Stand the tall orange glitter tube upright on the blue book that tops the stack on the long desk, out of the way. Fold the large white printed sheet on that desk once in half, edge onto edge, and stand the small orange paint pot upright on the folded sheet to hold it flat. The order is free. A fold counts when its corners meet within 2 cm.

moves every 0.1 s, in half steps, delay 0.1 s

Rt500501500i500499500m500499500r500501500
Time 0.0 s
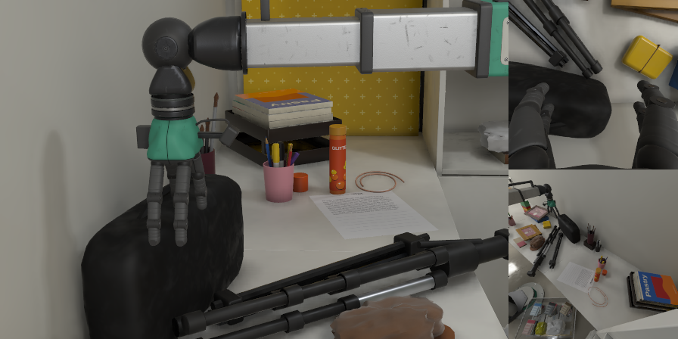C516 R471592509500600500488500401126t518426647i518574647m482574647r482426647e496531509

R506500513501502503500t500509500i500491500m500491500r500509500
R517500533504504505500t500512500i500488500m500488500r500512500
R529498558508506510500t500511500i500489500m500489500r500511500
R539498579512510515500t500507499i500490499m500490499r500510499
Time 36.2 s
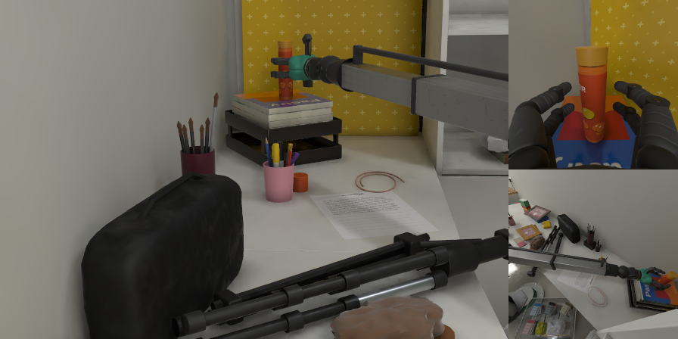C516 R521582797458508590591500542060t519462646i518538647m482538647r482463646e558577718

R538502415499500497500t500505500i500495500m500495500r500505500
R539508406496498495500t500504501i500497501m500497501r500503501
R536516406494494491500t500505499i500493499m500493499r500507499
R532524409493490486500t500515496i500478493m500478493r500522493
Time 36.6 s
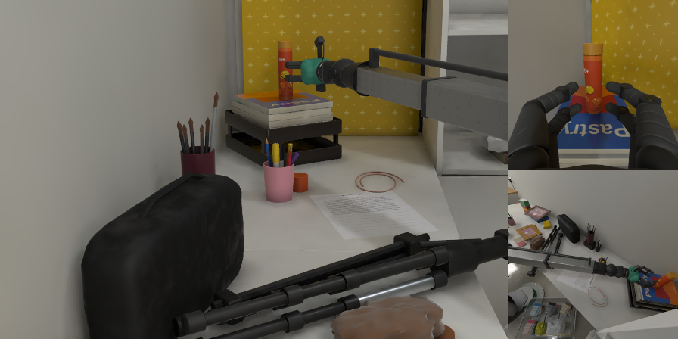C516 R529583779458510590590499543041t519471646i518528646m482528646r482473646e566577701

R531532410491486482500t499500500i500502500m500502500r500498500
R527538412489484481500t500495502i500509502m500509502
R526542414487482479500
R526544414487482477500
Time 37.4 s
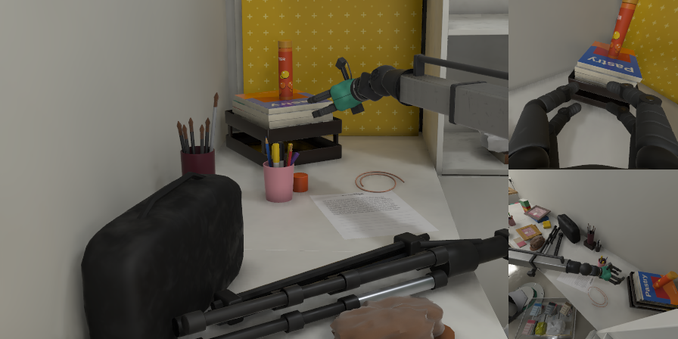C516 R542600739445538575575482564040t519472647i518528646m482528646r482472646e585577670

R522550421484480473500
R520550427484480473500
R519548431484480473500
R519546436484482473500
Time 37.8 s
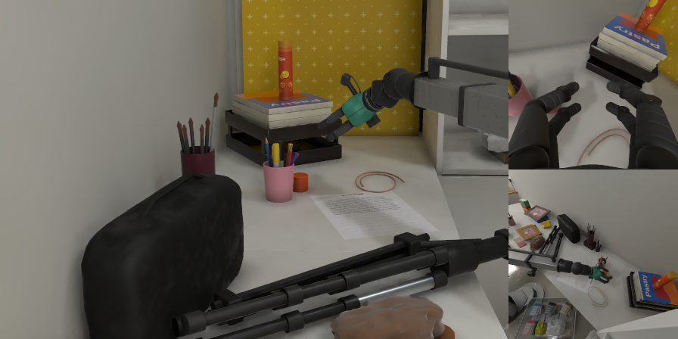C516 R546611721444556562560475576040t519472646i518528646m482528646r482472646e590577660

R517544439484482473500
R514542442484480473500
R513540444484480473500
R513540444486480474500
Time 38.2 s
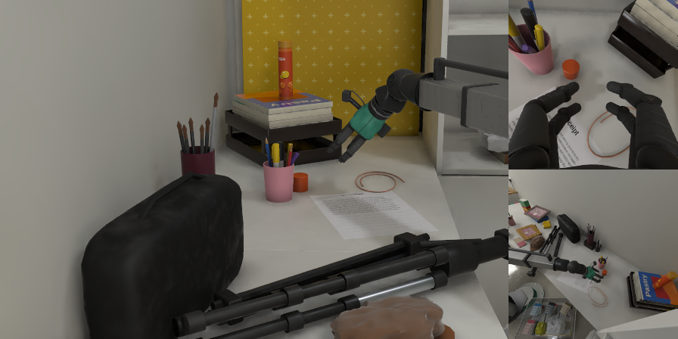C516 R551621707450573547542473587040t519472646i518528646m482528646r482472646e591577655

R513536444484480473500
R514534447484480473500
R513530448486480474500
R513528448486480474500
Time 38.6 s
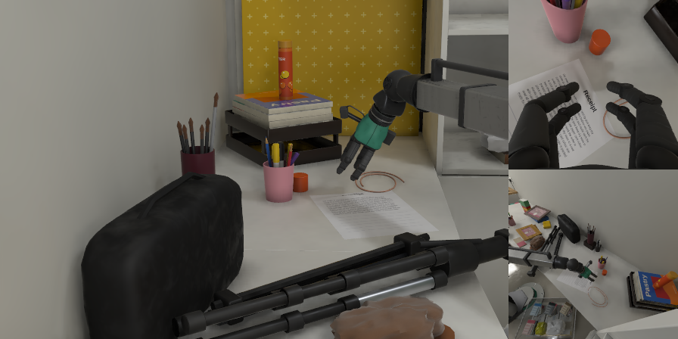C516 R554629694460586531523476594040t519472646i518528646m482528646r482472646e589577652

R513524448484482473500
R511522447484482473500
R511518447483480474500
R511514447485480476500
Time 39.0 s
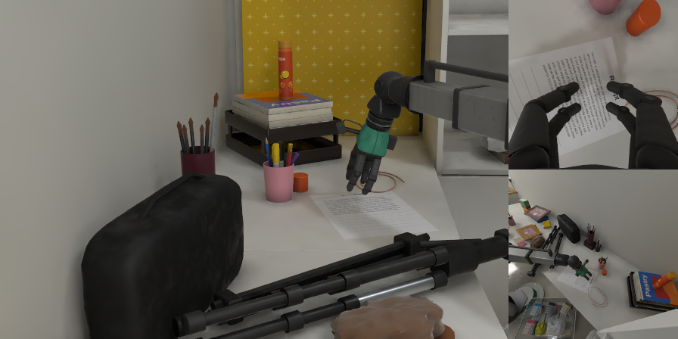C516 R558635682475595517505484599040t519472646i518528646m482528646r482472646e584577649

R513510448486480474500
R511508455487484477500
R507504464489486481500
R506502473493490486500
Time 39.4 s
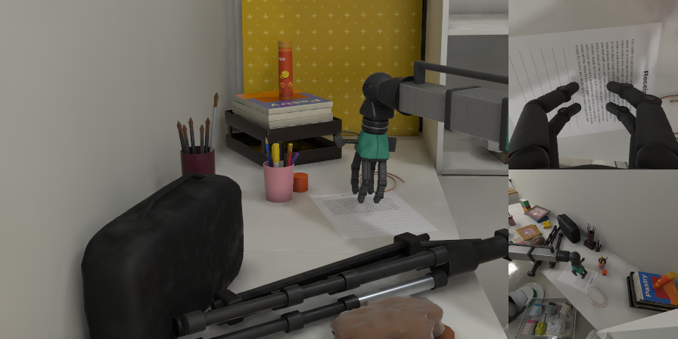C516 R561638670492600504488495599040t519472646i518528646m482528646r482472646e578577646

R506500480495494489500
hold
R499500497498498499500
hold
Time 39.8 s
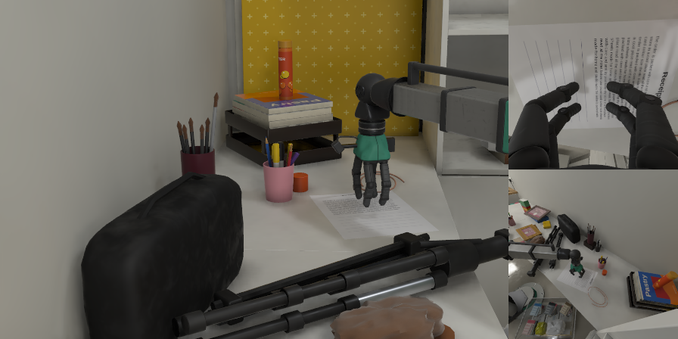C516 R562638665500600500483500598040t519472646i518528646m482528646r482472646e575577644

hold
R500502500
R500510500e500510500
R500524500e500524500
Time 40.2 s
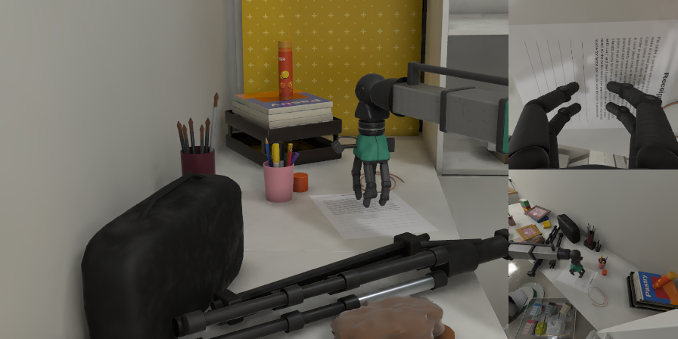C516 R562638665500600500482500598040t519472646i518528646m482528646r482472646e575577644

R500532500e500532500
R500530500e500530500
hold
hold
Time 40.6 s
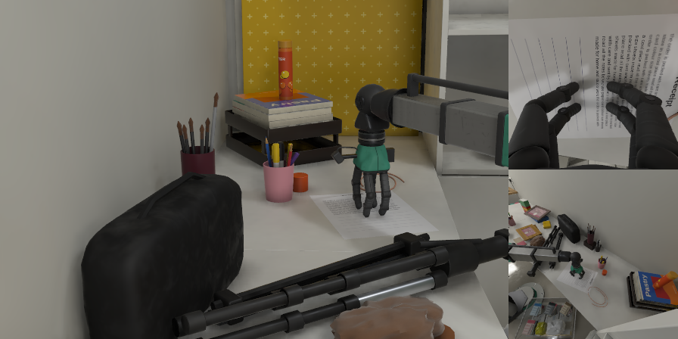C516 R562644665500600500482500598040t519472646i518528646m482528646r482472646e575583644

R499502502r500500501
Rm500500501
Ri500500501
hold
hold
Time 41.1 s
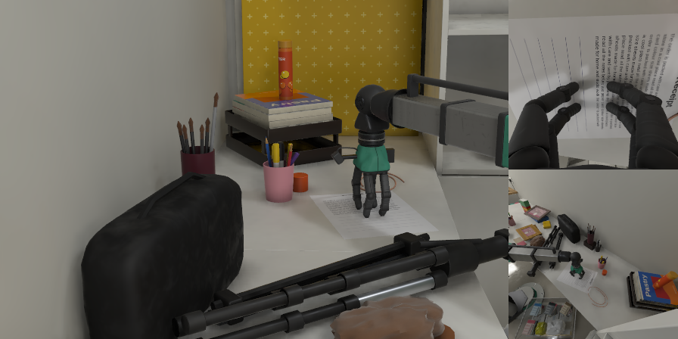C516 R562644665500600500482500598040t519472646i518528646m482528646r482472646e575583644

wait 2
Ri500501501r500500501
Rm500501501
hold
R499504502
Rt500502500i500498501m500498501r500502501
Rt500504500i500495500m500495500r500504500
hold
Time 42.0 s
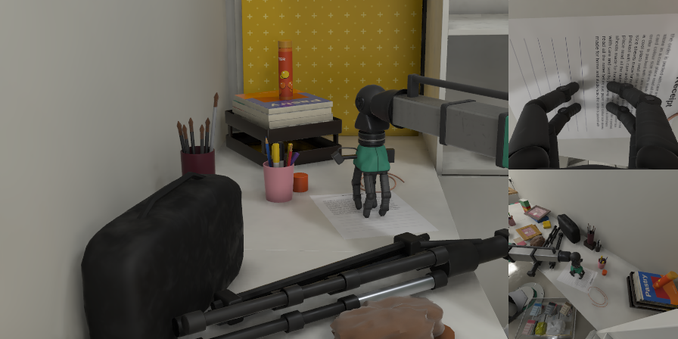C516 R562644665500600501482499598040t519472646i518528646m482528646r482472646e575583644

Rt500505500
Rt499500500i500495500r500504500
Rt500499500m500496500
Ri500496500m500501500r500499500
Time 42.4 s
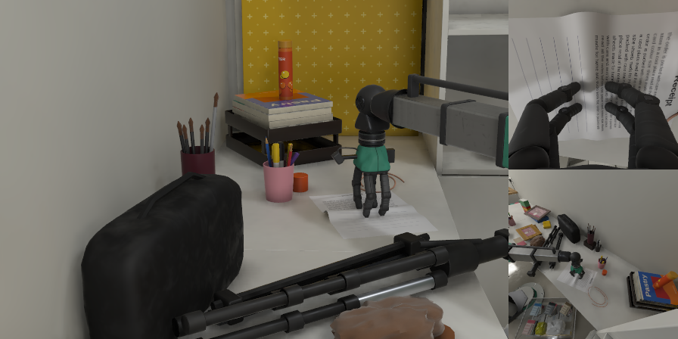C516 R562644665500600500482500598035t518474646i518525646m482526646r482474646e575583644

Rr500499501
Ri500500501
Rt500503500i500496500m500496500r500504500
Rt500505499i500492498m500492499r500508499
hold
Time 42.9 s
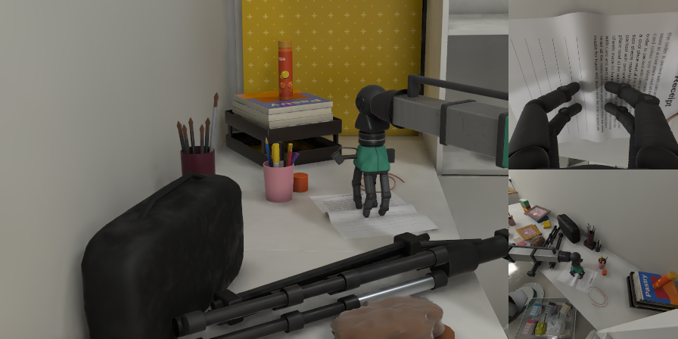C516 R562644665500600500482500598035t519473646i518525646m482525646r482474646e575583644

Rt500505499i500494499r500507499
R499500502t500504500i500496500m500496500r500505500
R499500502i500497500m500497500r500505500
Rt500503500i500496500m500496500r500504500
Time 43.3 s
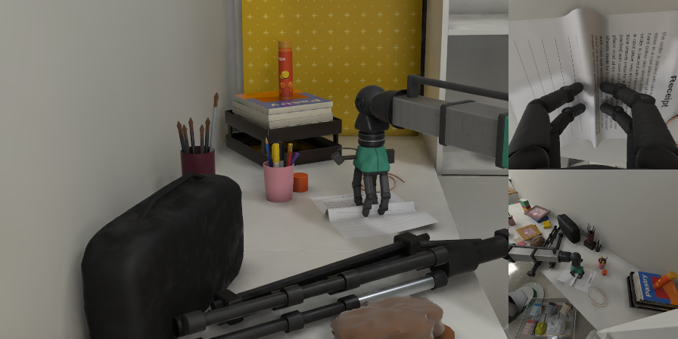C516 R562645665500600500482500598022t519479645i518517644m482518644r482480645e575583644

Rt500503500r500504500
Rt500503500i500496500m500496500r500504500
Rt500503500i500496499r500504499
Rt500503500m500497499r500504499
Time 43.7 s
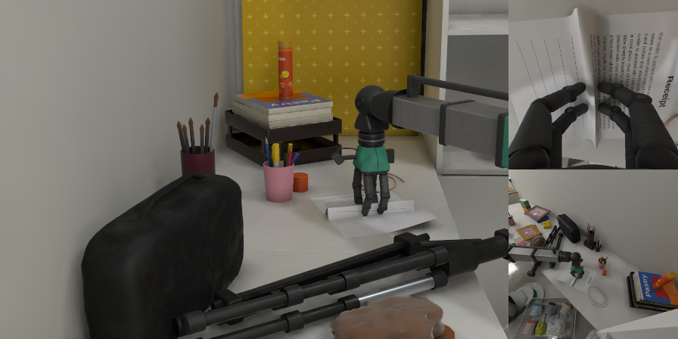C516 R562645665500600500482500598015t519483645i518514645m482514645r482484645e575583644

Rt500503500i500497499m500497499r500504499
Ri500497500m500497500
Rt500502500i500497500m500497500
Rt500502500i500497500m500497500r500502500
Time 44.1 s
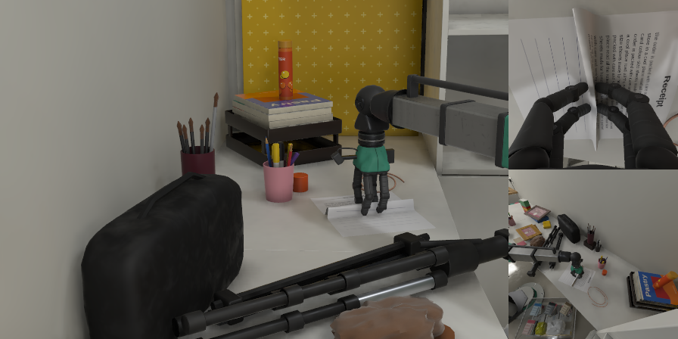C516 R562645665500600500482500598007t519486645i518509644m482510644r482489644e575583644

R500500500503500499500t500503499r500502500
R499500497509500501500i500498500m500498500r500502500
R502500494517500504500t500503500i500498500m500498500r500502500
R501496491526500505500r500502500
R502490489533500505500i500498499m500498499r500502500
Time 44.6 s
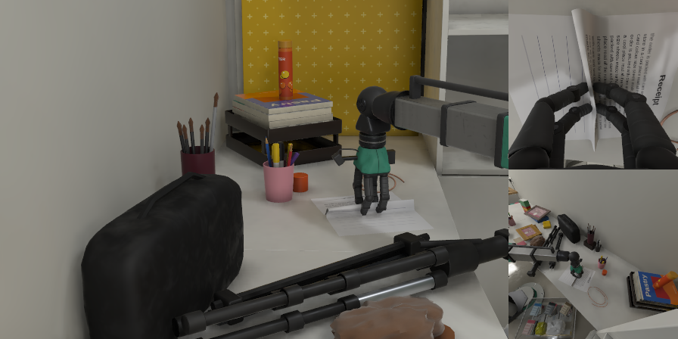C516 R562645665498600507482493598002t519489644i518507644m482508644r482491644e576583639

R502484489535500504500t500502500i500497500m500497500r500503500
R502480489534500506500m500497499
R501476491534500506500t500502499
R502472494536500507500t500503499i500497499m500496499r500504499
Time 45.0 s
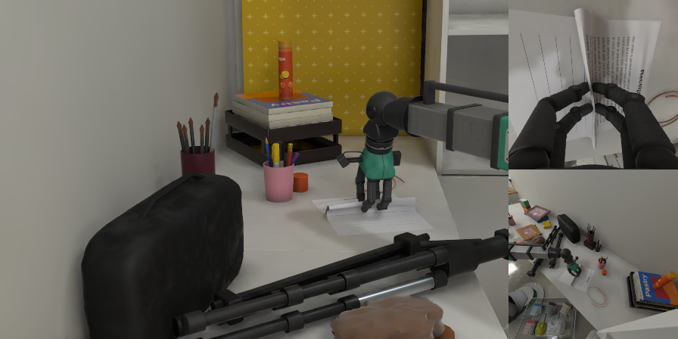C516 R562641663494595531483468593000t519490645i518505644m482508645r482492644e580583623

R501468496536500507500
R499462497534500506500
R501458503534500506500m500495498
R500454507534500506500t500504499
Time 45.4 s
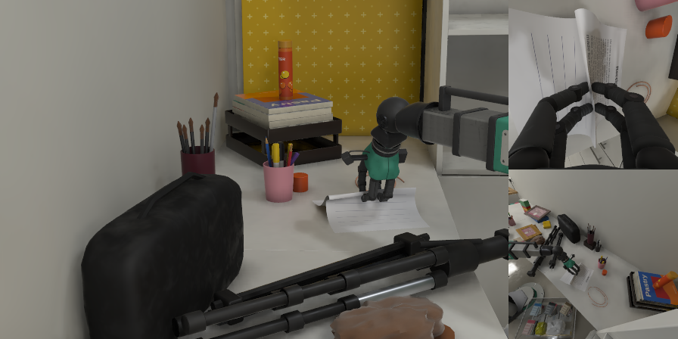C516 R562634663490583555485444581000t519490645i518505644m482508645r482492645e583583609

R499452509535500504500
R496448514535500504500i500496499
R494444523536500507500r500504499
R495442533536500507500m500494498
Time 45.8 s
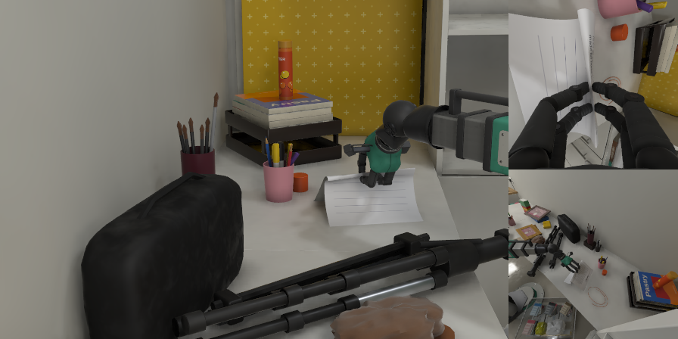C516 R562623666486565575488424564000t519491645i518506645m482508645r482492645e585583600

R494440542534500506500
R492436552534500506500t500504499i500495498
R491434561537500506500r500505499
R490430565537500506500
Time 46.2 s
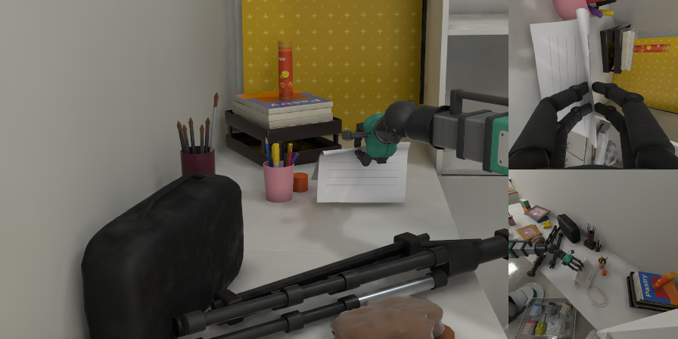C516 R560609675483542589492409542000t519491646i518506645m482508646r482492645e585583601

R489430567534500506500t500504498m500493497r500505498
R488432564532500507500i500494498
R492444552527502506500
R496462535519502503500
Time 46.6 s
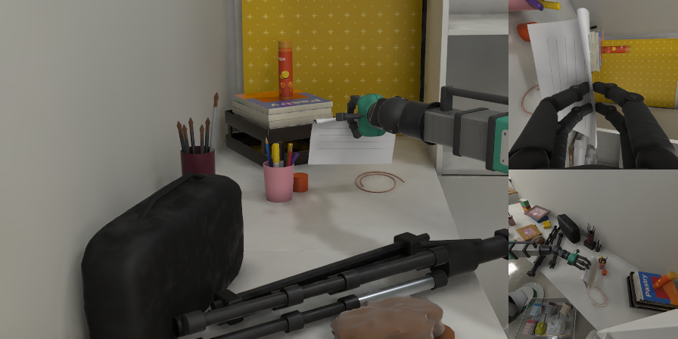C516 R557594690482518597497402517000t519491646i518506645m482508646r482493645e583583610

R498480518
R499492504504500501500
hold
hold
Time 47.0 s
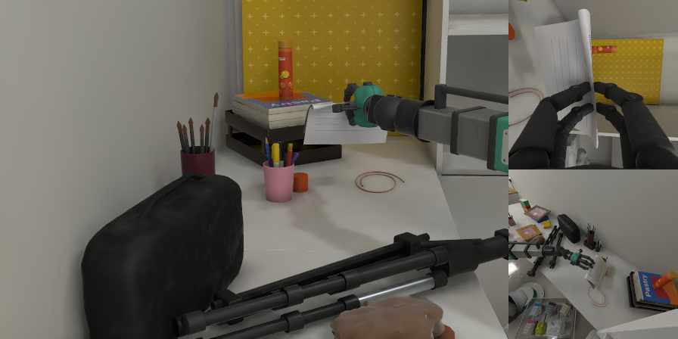C516 R557589695482509598498400509000t519491646i518506646m482508646r482493645e582583614

hold
hold
hold
hold
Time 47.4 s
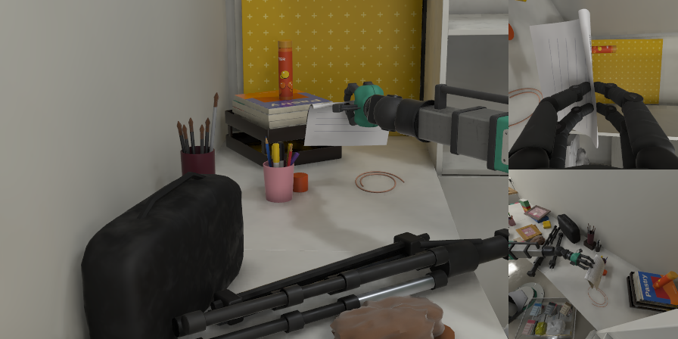C516 R557588695482509598498400509000t519491646i518506646m482508646r482493645e582583614

hold
hold
hold
hold
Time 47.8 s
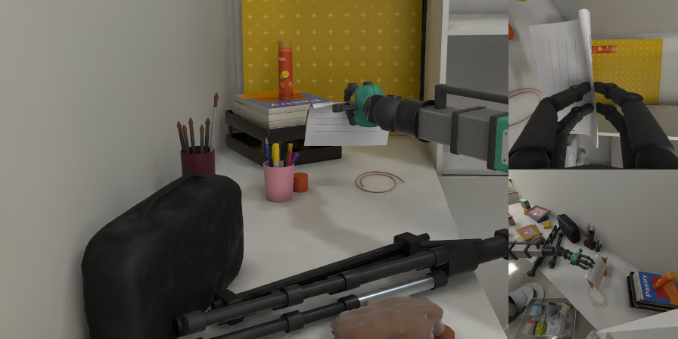C516 R557588695482509598498400509000t519491646i518506646m482508646r482493645e582583614

hold
hold
hold
hold
R502506501
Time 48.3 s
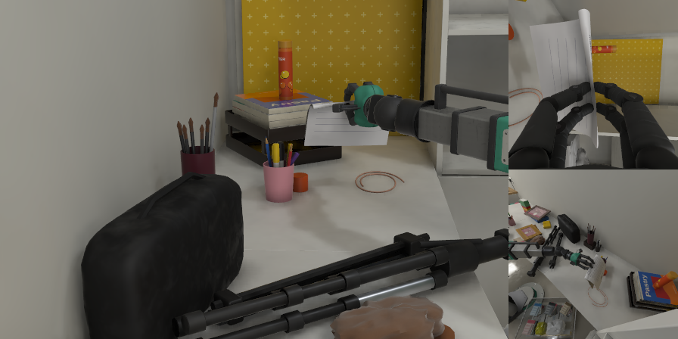C516 R557588695482509598498400509000t519491646i518506646m482508646r482493645e582583614

R502518501e502518501
R500534500e500532500
R498548499e500542500
R500556500e499544502
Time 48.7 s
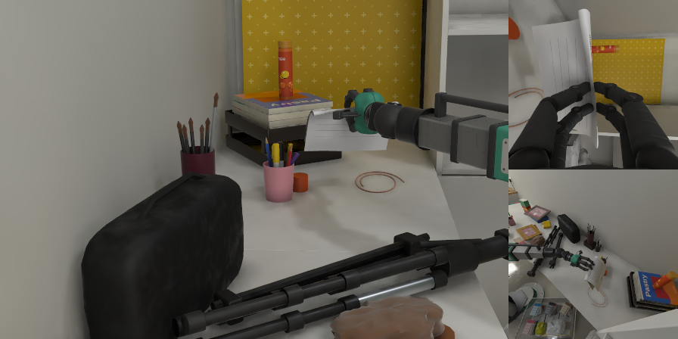C516 R557594695482509598498400509000t519491646i518506646m482508646r482493645e582587614

R500556500e499544502
R500550500e500542500
R500546500e500542500
R500536500e500542500
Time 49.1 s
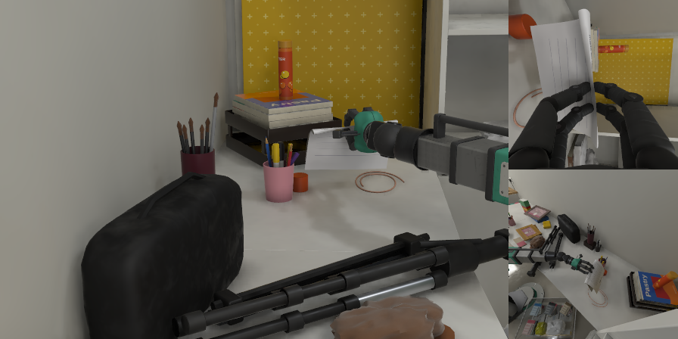C516 R557605695482510598498401510000t519491646i518506646m482508646r482493645e582597614

R500518500
hold
hold
hold
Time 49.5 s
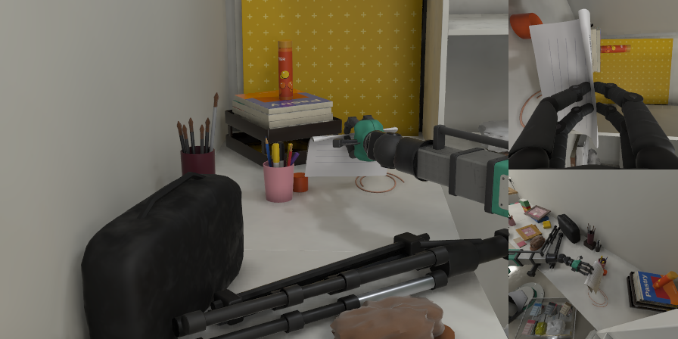C516 R557608695482509598498400509000t519491646i518506646m482508646r482493645e582603614

hold
hold
hold
hold
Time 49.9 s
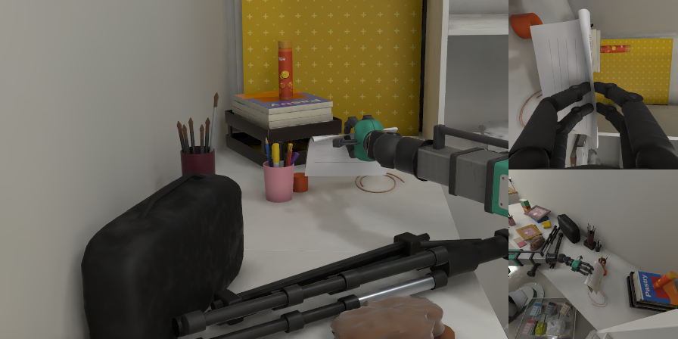C516 R557608695482509598498400509000t519491646i518506646m482508646r482493645e582603614

R501514491494500498500
R503528481487500498500
R507536461482500498500
R511540445481500497500
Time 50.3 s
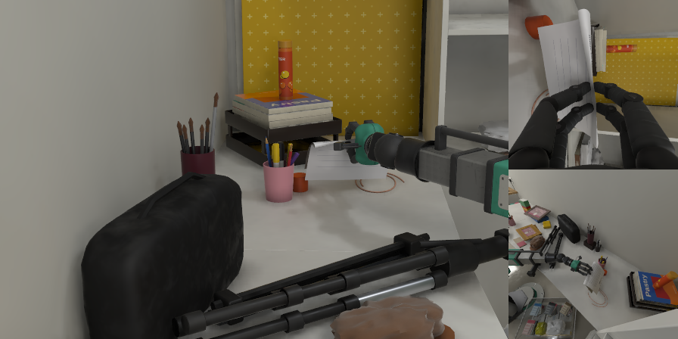C516 R557612692482515597498401515000t519491646i518506646m482508646r482493645e582603612

R512538436482500495500
R511536433483500496500
R511536433482500498500
R512540436481500497500
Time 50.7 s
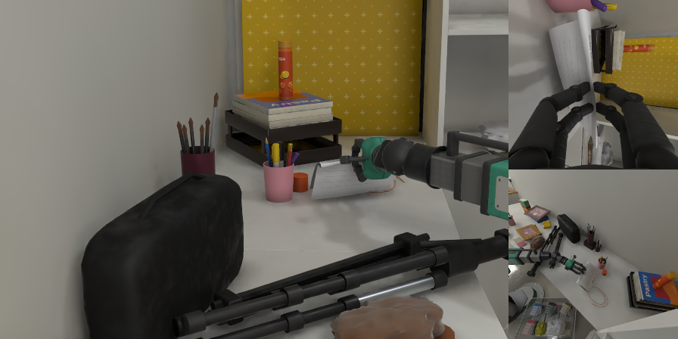C516 R560621677483529594495404528000t519491646i518506645m482508646r482493645e585603601

R510546442476500496500
R509552446473500497500
R508556455470500494500
R506558463468500493500
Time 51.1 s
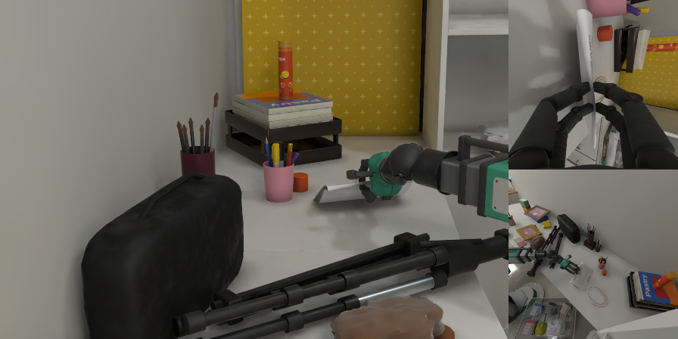C516 R562631664484546587492411545000t519490646i518506645m482508646r482493645e588603591

R504548476473500497500
R502534487481500497500
R502518494489500498500
hold
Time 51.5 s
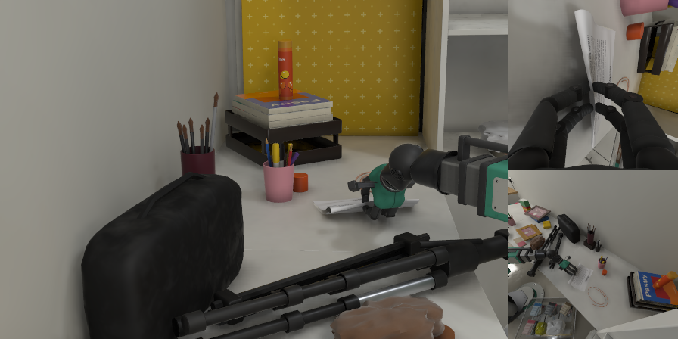C516 R563640659486561578489421560000t519491646i518506645m482508646r482493645e588603591

hold
R500502500
hold
Rt500501499i500499498m500497498r500501499
Rt500495500i500508500m500506500r500493501
Rt500490501i500514501m500511501r500488502
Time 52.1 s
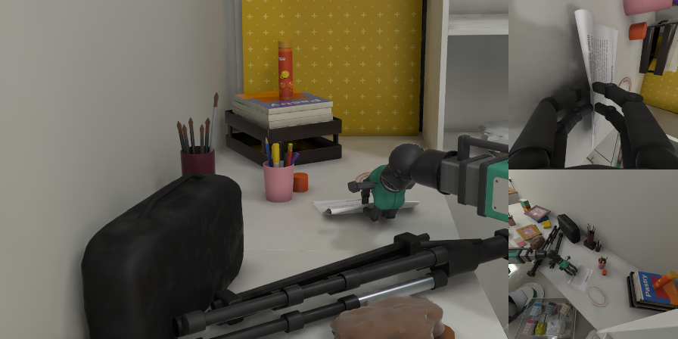C516 R563641659486562577489421561000t519490645i518506645m482508645r482492645e588603592

Rt500490501i500513502m500512501r500488502
Rm500508501
hold
hold
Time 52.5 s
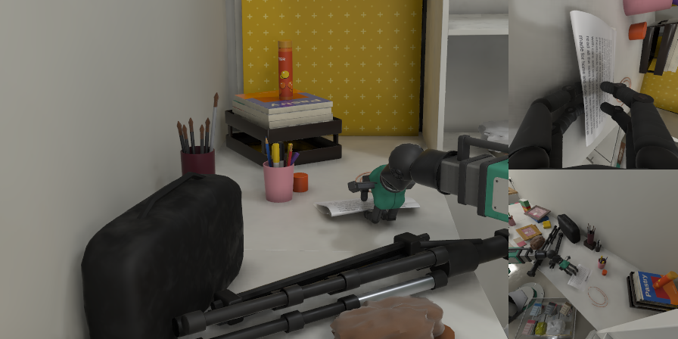C516 R563641659486562577489421561024t519480646i518519647m482520647r482483645e588603592

Rr500496500
Rr500495500
Rr500494501
hold
R501500498r500493502
R502496487502500501500
R504492472506500502500r500492502
R508486455509500501500
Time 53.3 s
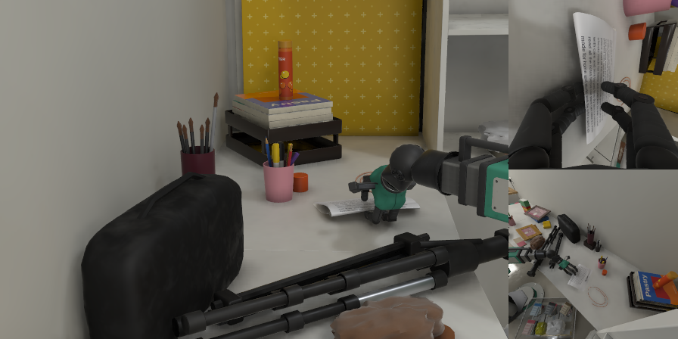C516 R564640657486561578489421560024t519480646i518520647m482520647r482481647e588603590

R510482449511500502500
R506488466r500502499
R502496489r500504499
Rr500504499
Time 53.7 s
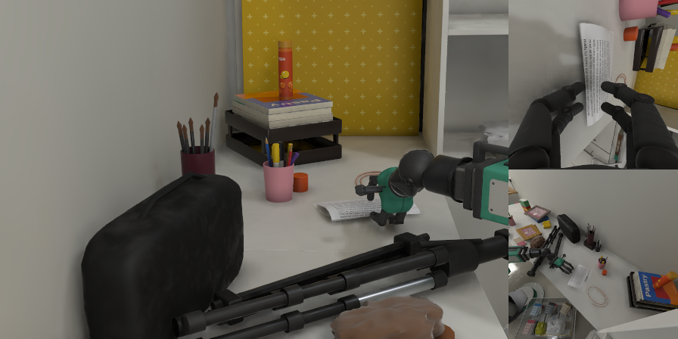C516 R565637649485556581490417555024t519480646i518520647m482520647r482476647e591603580

hold
hold
R500492500r500501500e501494498
R500480500e501482498
R500466500e501468498
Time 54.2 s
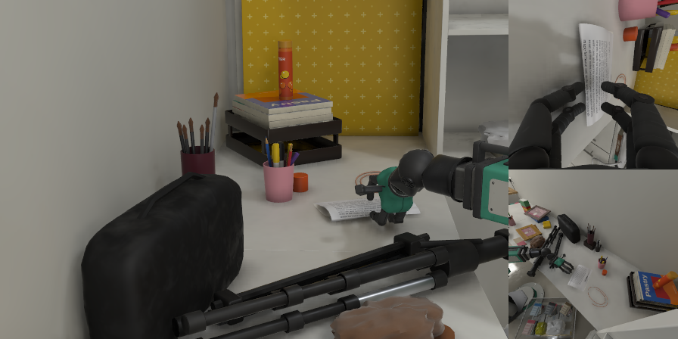C516 R565637649485556581490417555024t519480646i518520647m482520647r482479647e591602580

R500456500e501460498
R500446500e501456496
R498442499e502456494
R498446499e501458496
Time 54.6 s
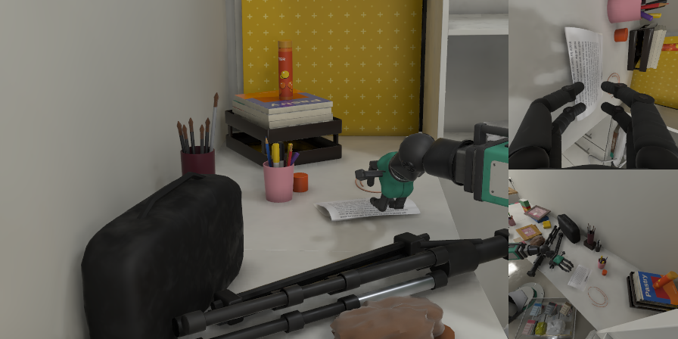C516 R565628649485556582490417555024t519480646i518520647m482520647r482480647e591593580

R500450500e501458498
R502450501e501458498
R500448500e501458498
R500450500e501458498
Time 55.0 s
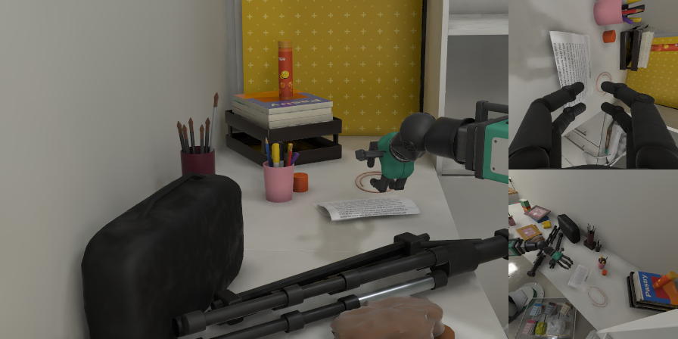C516 R565617649485555582490416554024t519480646i518520647m482520647r482480647e591583579

R500452500496500499500e501458498
R500450500e501458498
R500454500e500458500
R500464500e499458504
